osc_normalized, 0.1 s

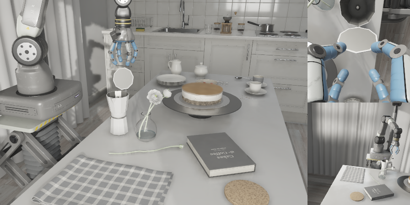R 320 149 269, -1 0 -100, -71 70 1, 55, tips 0 -34 123, 34 0 123, 0 34 123, -34 0 123. Camera 741 -825 501, -28 89 -36, 96 30 0

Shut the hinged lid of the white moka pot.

[0.003, -0.007, -0.007, 0.000, 0.000, 0.000, 0.12, 0.000, 0.000, 0.000, 0.000, 0.000, 0.000, 0.000, 0.000, 0.000, 0.000, 0.000, 0.000]
